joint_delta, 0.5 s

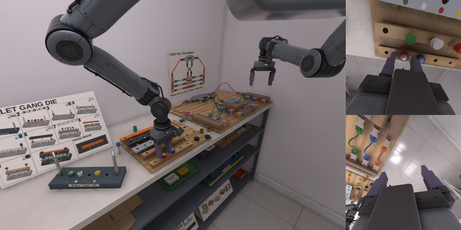R joints 30 -3 -4 74 -3 -104 9, 590 -188 256, 0 0 -100, 0 -100 0, 94. L joints -8 60 -47 105 -40 -42 142, 193 333 47, 0 0 -100, 72 -70 0, 42. Torso joints 785. Base. Camera -407 239 490, 91 8 -40, 8 -100 -2

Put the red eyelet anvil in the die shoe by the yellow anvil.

L501487495477516504480500 B500500500
